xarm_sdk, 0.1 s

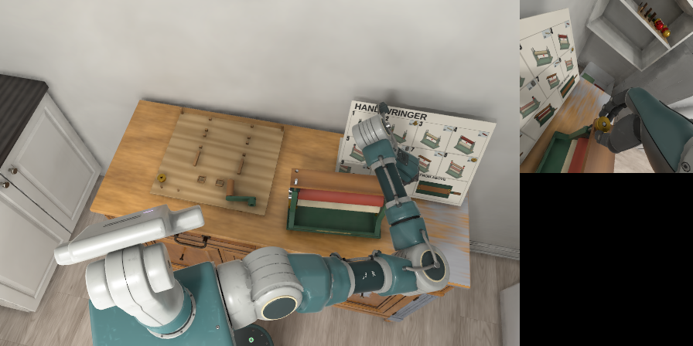R 300 -610 261, 1 -2 -100, -54 -84 1, 22, tips 17 29 125, 24 65 126, 7 65 125, -10 43 56, -22 42 51. Base. Camera -107 -113 1256, 47 -13 -88, -30 -95 -2
arm.set_servo_cartesian([299.6, -609.9, 260.5, 179.5, -0.8, -32.7])
arm.set_gripper_position(190)
arm.move_thumb(16.6, 28.5, 124.6)
arm.move_index(24.3, 65.2, 125.8)
arm.move_middle(6.6, 64.9, 125.3)
arm.move_ring(-10.0, 43.0, 55.6)
arm.move_little(-22.0, 41.9, 51.0)
base.move(0.0, 0.0, 0.0)

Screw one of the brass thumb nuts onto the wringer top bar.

arm.set_servo_cartesian([298.7, -609.6, 259.8, 180.0, -0.4, -55.5])
arm.set_gripper_position(59)
arm.move_thumb(17.9, 47.3, 118.7)
arm.move_index(22.4, 54.9, 122.8)
arm.move_middle(6.2, 56.0, 122.0)
arm.move_ring(-9.9, 42.6, 55.7)
arm.move_little(-21.3, 41.1, 51.4)
base.move(0.0, -0.1, 0.0)
